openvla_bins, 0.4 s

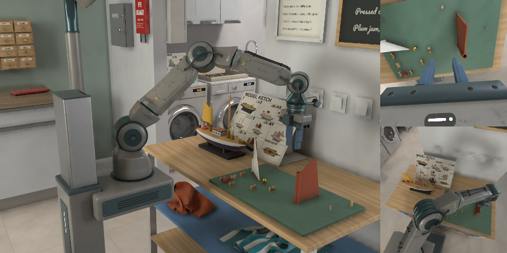R 371 63 1400, 0 96 29, 48 26 -84, 34. Camera 671, 0 -96 -28

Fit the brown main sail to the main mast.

150 142 100 129 118 123 79
